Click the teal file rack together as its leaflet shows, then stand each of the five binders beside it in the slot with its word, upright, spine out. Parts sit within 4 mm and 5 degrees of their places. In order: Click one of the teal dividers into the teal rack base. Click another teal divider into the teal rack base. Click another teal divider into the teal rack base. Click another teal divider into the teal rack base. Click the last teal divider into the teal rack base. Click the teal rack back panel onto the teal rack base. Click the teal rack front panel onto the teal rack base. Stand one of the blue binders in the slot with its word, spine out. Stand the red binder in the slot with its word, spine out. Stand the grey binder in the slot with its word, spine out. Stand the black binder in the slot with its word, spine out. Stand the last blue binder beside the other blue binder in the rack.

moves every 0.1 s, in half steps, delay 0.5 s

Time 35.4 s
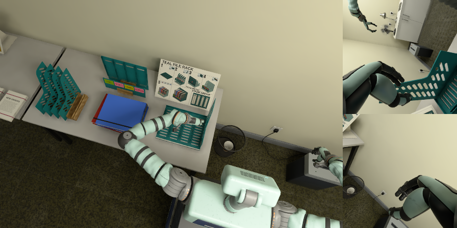C564 R700785330500600500527500596027t512520605i518559605m503559605e692723236 L548815392526585546405513529027t513480604i517441605m504441605e457764339

L401478503501504502500
L415480502
L437484499501502502500
L460490499
L483494499
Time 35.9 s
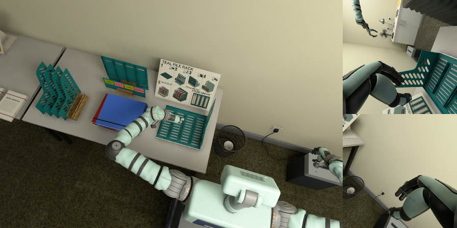C564 R700785330500600500527500596027t512520605i518559605m503559605e692723236 L519810393527585546406512533027t513480604i517441605m504441605e449753324

L496496499
hold
hold
B500501500
B500505500
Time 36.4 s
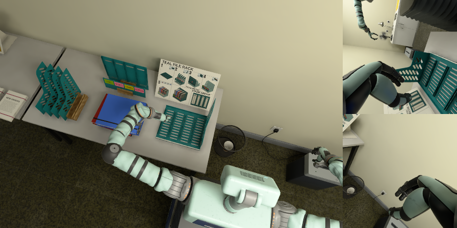C564 R700785330501600500527500596027t512520605i518559605m503559605e692723236 L504807394527585545407511535027t512480604i517441605m504441605e448747320

B500511500
B499517500
B499524500
B499531500
B498536500
B498541500
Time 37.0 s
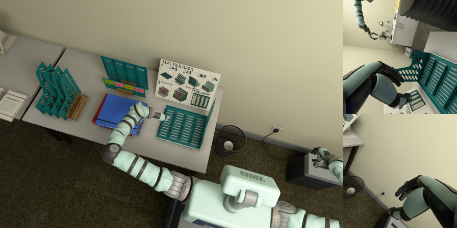C564 R698785331500600500527500596027t512520605i518559605m503559605e690723237 L503807394526585545407510535027t512480604i517441605m504441605e446747321

B498547500
B498552500
B497556499
B497560499
B497563500
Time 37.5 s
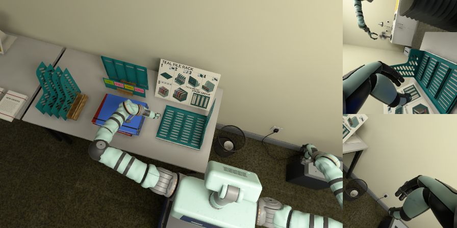C564 R680785335500600500527500596027t512520605i518559605m503559605e673723241 L485807399526585545407510535027t512480604i517441605m504441605e429747325

B497566500
B497568500
L498498499 B497570500
B497571500
B497571500
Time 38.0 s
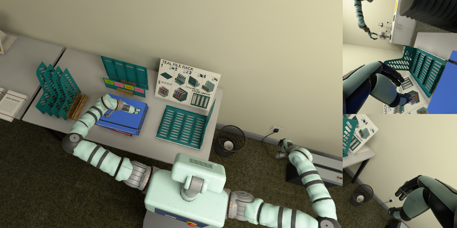C564 R653785342500600500528500596027t512520605i518559605m503559605e649723247 L458807405526585545407510535027t513480604i517441605m504441605e405747331

B497571500
B497570500
B497569500
B497567499
B498564499
